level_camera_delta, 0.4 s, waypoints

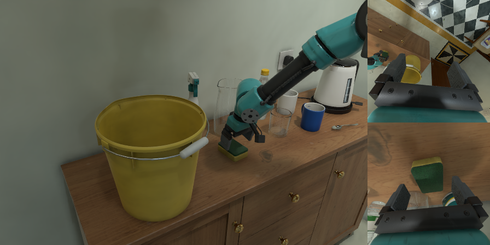R 180 557 857, -12 98 17, -83 0 -56, 94. L 184 56 248, 0 100 0, -65 0 -76, 94. Camera 621, 0 49 87, 100 1 0

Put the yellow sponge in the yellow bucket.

R496540507500500500500
